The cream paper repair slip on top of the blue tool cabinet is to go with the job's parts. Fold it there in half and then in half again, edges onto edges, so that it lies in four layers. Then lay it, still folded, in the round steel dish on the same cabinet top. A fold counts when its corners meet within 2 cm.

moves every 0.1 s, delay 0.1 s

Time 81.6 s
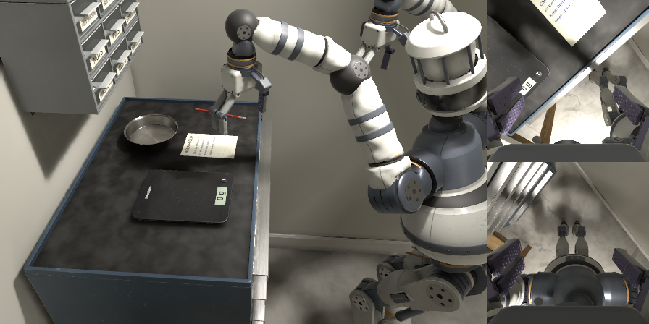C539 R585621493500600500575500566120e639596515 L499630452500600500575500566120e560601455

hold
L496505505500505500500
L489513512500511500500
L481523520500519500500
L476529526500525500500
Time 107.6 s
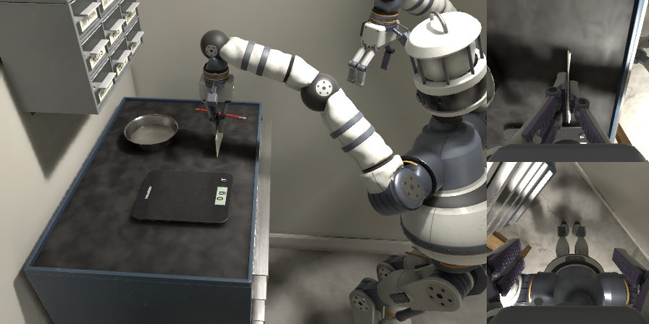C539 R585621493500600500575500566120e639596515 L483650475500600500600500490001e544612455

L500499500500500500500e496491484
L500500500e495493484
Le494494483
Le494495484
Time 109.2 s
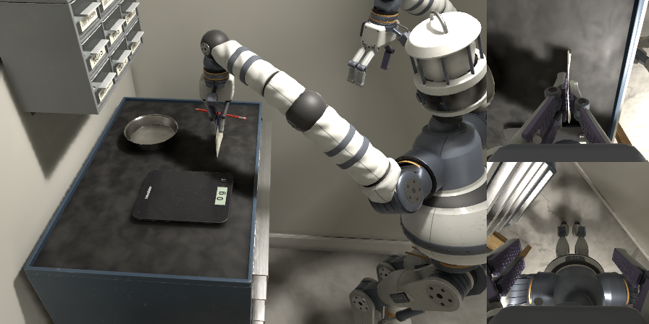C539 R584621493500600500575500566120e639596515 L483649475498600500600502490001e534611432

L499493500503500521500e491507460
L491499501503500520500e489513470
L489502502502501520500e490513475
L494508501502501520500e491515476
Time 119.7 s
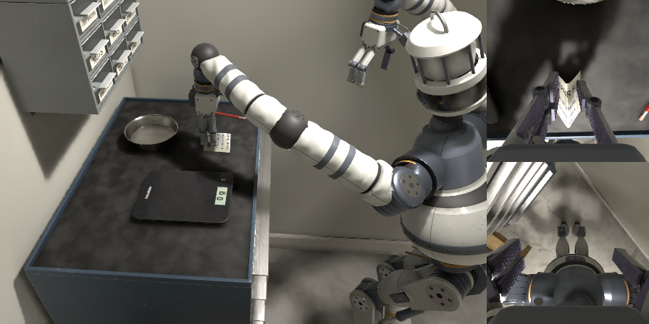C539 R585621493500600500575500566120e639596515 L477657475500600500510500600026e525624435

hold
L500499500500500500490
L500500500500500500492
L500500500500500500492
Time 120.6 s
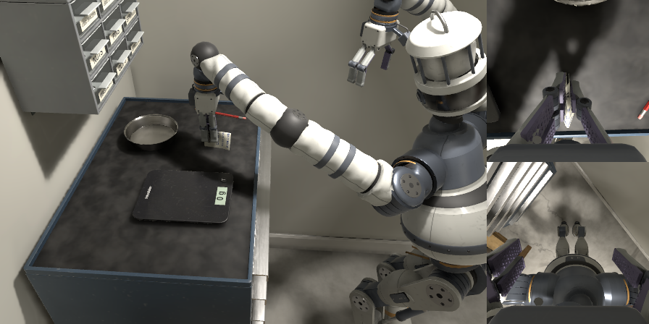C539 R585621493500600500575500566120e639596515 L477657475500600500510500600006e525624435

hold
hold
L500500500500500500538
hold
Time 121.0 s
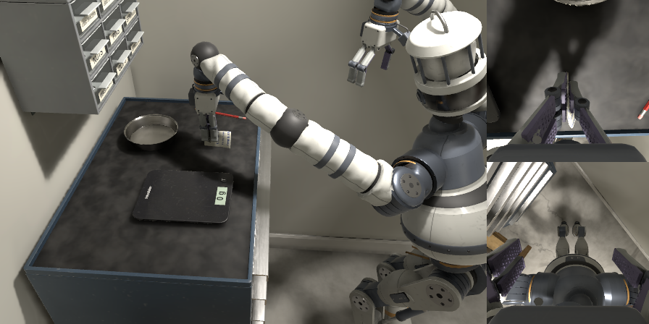C539 R585621493500600500575500566120e639596515 L477657475500600500510500600001e525624435

hold
hold
hold
hold
L501500500
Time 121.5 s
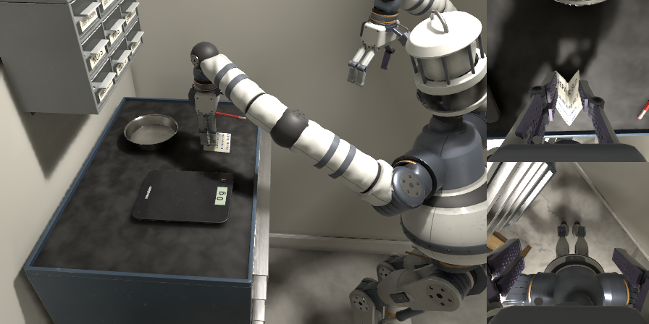C539 R585621493500600500575500566120e639596515 L477657475500600500510500600040e525624435

L510501499
L521503498e494499469
L529504497e494500464
L530503497e496501470
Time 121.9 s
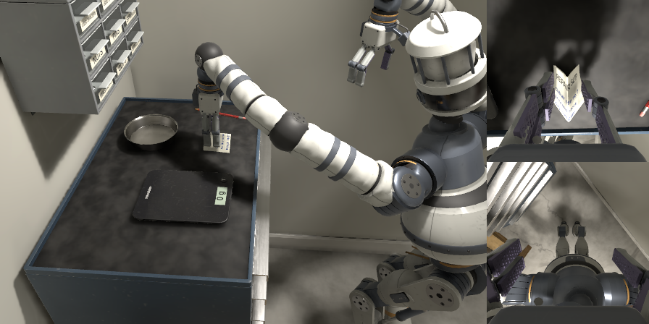C539 R585621493500600500575500566120e639596515 L480657475500600500510500600040e524623429

L521502498
hold
hold
L500500500500500499484
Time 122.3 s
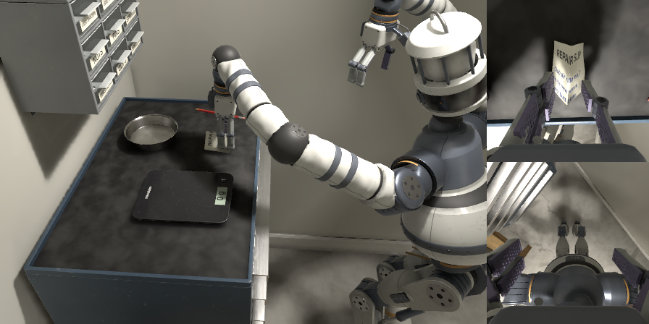C539 R585621493500600500575500566120e639596515 L489658474499600500510500600040e523623420

hold
hold
hold
hold
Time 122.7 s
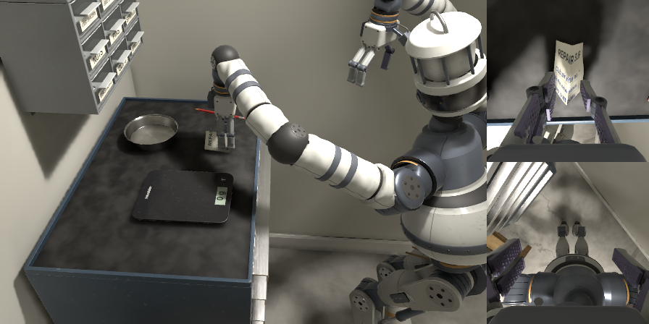C539 R585621493500600500575500566120e639596515 L489658474500600500510500600023e523623421

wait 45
L500500500500500500490
L500499500500500500490
hold
L500498500
L500498500
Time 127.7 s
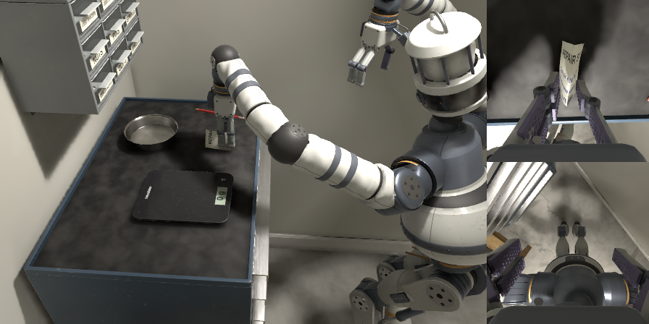C539 R585621493500600500575500566120e639596515 L489658474500600500510500600023e524623421

L500499500500500500491
L500500500500500500493
L500500500500500500493
L500500500500500500493
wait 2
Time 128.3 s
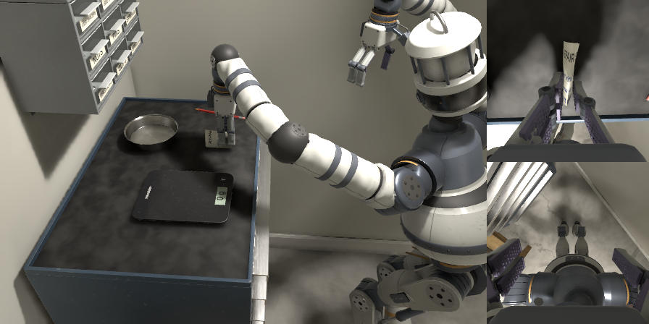C539 R585621493500600500575500566120e639596515 L489657474500600500510500600014e524623421

hold
hold
L500500500500500500495
hold
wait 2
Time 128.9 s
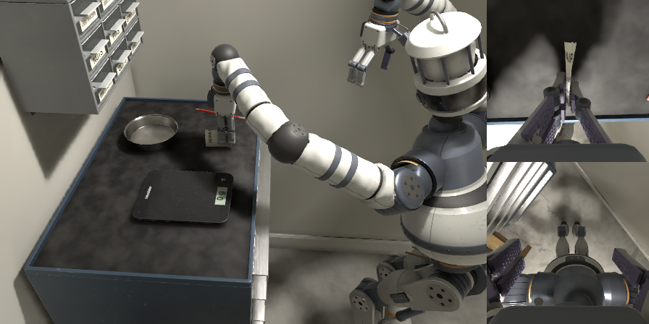C539 R585621493500600500575500566120e639596515 L489657474500600500510500600004e524623421

hold
hold
hold
hold
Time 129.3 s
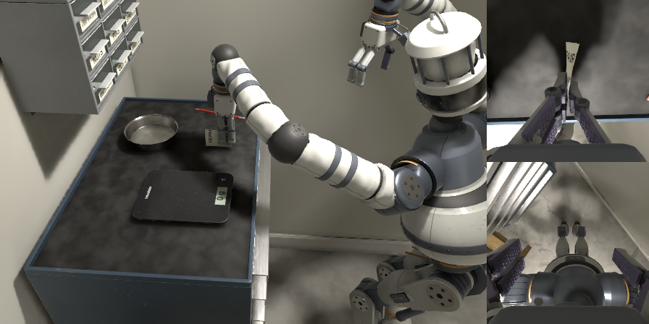C539 R585621493500600500575500566120e639596515 L489657474500600500510500600001e524623421

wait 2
L500496497507500499500
L500493494514500499500
L499493493519500498500
L499497495520500498500
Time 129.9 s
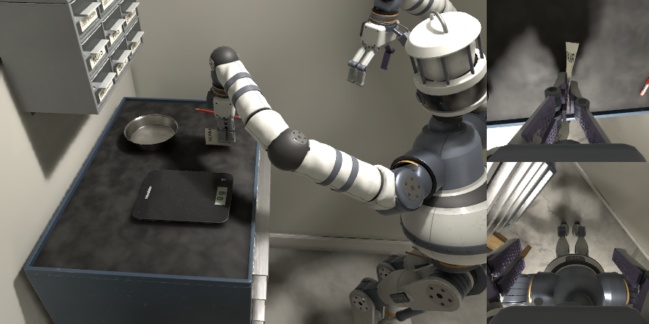C539 R585621493500600500575500566120e639596515 L489656472501599515510485598001e523625412

L499498499520500497500
L500498501520500498500
L501499503520500498500
L501500504520500498500
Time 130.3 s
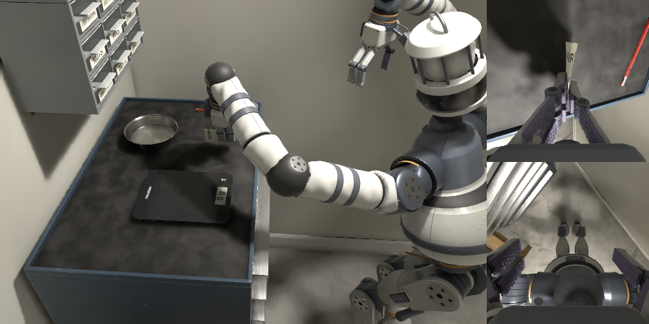C539 R585621493500600500575500566120e639596515 L489655473503591541509459591001e522632400

L500501503519500497500
L499502502520501497500
L500505499520501498500
L500508497519500498500
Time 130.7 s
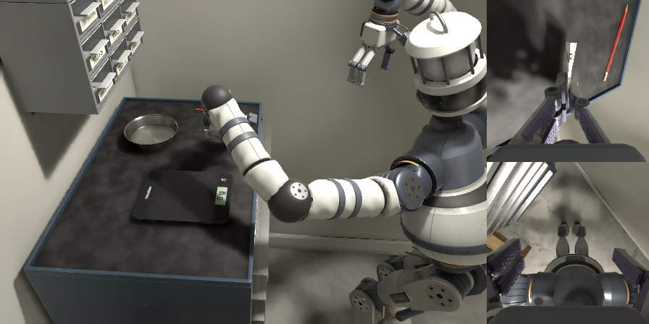C539 R585621493500600500575500566120e639596515 L489656473507577563508436577001e523640389

L500507495512500499500
L499506496506500499500
L499504498
L500504500500500500526
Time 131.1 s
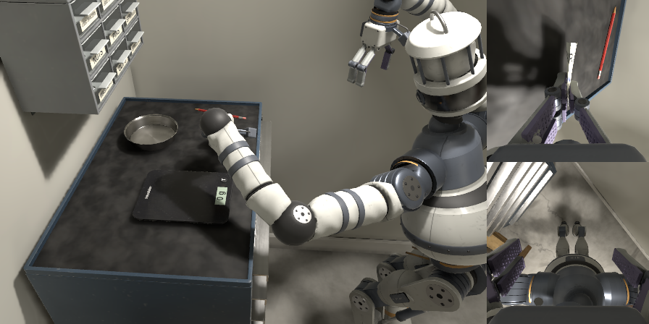C539 R585621493500600500575500566120e639596515 L488658472507569572507428569001e525646384

hold
hold
hold
hold
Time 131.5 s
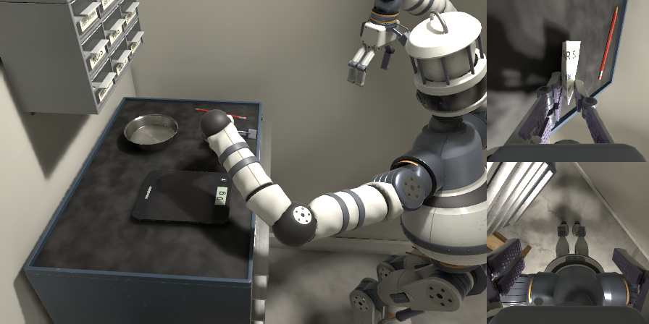C539 R585621493500600500575500566120e639596515 L489659472507569572507428569028e525646384

hold
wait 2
L499499491
L498496483499501500512
L497493479497509504500
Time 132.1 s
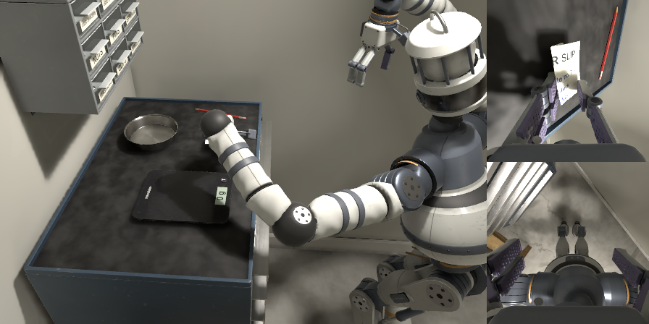C539 R585621493500600500575500566120e639596515 L488659470507570571507428569028e525647383

L497490482493518508527
L496489485489527512500e491481526
L495489486487532515533
L495492491486535516500
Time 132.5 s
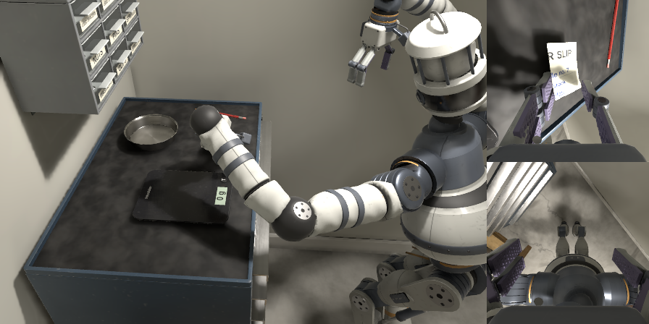C539 R585621493500600500575500566120e639596515 L487654463516577561534437570064e523641390

L495494497486536517509
L496498503485536517500
L496500506485536517508
L496501508485536517500
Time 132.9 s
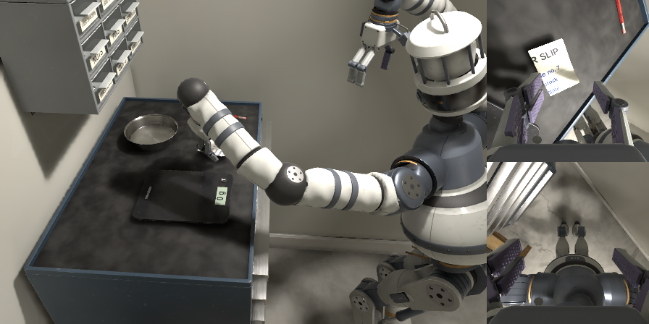C539 R585621493500600500575500566120e639596515 L485653462521591537576461553077e521631407

L496501509486536517508
L496502510486536517500
L495501510486535517503
L496501509489528514500
